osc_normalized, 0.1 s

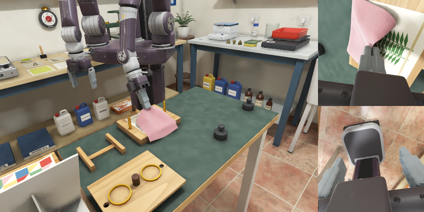R 328 -122 160, 0 0 -100, 0 -100 0, 94. L 361 194 99, 26 41 -87, -46 -74 -48, 2. Base. Camera 1038 473 490, -83 -28 -48, -29 96 -5

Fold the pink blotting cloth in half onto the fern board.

[0.000, 0.000, 0.000, 0.000, 0.000, 0.000, -1.00, -0.002, -0.007, -0.008, 0.016, -0.001, 0.001, 0.93, 0.000, 0.000, 0.000]
